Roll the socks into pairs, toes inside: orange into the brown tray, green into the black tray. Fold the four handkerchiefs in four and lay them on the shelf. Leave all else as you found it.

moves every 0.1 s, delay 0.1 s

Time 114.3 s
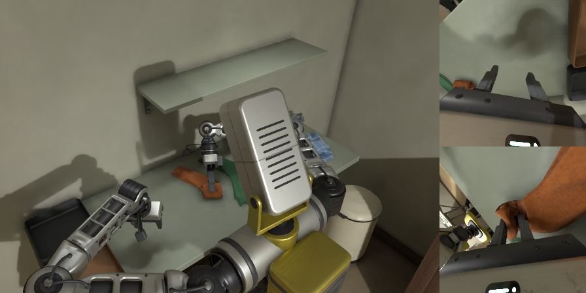C537 R493723482508576435490565575024e559680504 L447711430501594534400500503060e421660344

R499497503486500499500
R500498503487500499500
R500499502492500499500
hold
hold
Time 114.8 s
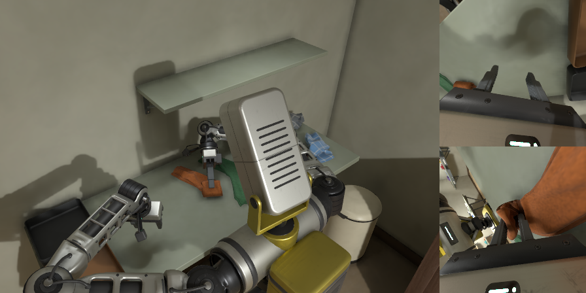C537 R493722483510561421492579560024e555684503 L447711430501594534400500503060e421660345

hold
R500500502
R500500505500500499500
R499500507
R499500509502499500500
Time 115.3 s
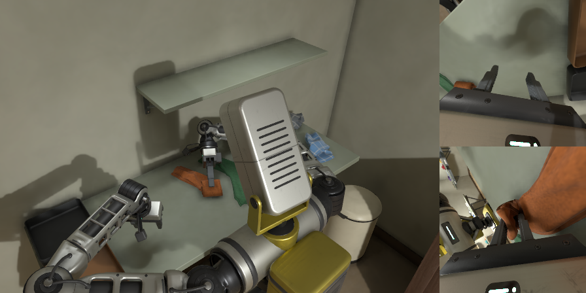C537 R493722485510561421493580560024e554684502 L447711430501594534400500503060e421660345

R499501510505499500500
R499502510508500501506
R499502508511500502500
R499502507513500501506
R499502506514500501500
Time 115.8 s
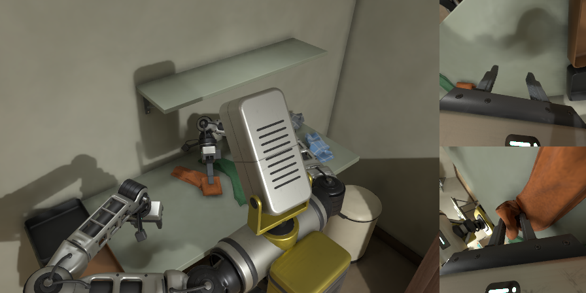C537 R492723490509575434491566574036e555680503 L447711430501594534400500503060e421660345

R499502505514500502505
R500502504514500502500e509486502
R500502504514500501505
R499501505514500501500
R499502505514500502505
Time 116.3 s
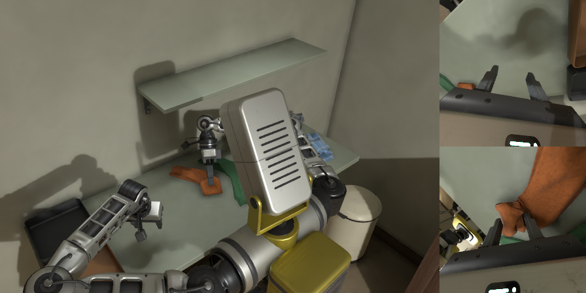C537 R491724492507589455489546588046e559673504 L447711430501594534400500503060e421660344

R500502504513500502500
R500501504513500502505
R499501504514500502500
R499501504514500501500
R500501503511500501500
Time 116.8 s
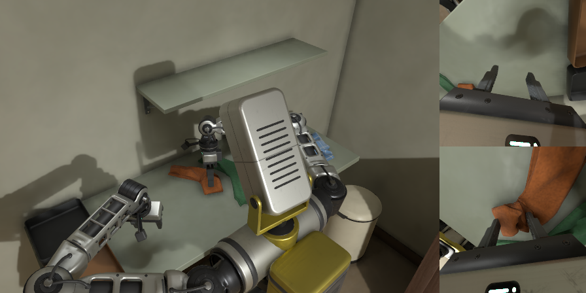C537 R491725495503598480488521597056e562669504 L447711430501594534400500503060e421660345

R500501502507500501500
R500501501504500501500
R500500500501500500503
hold
hold
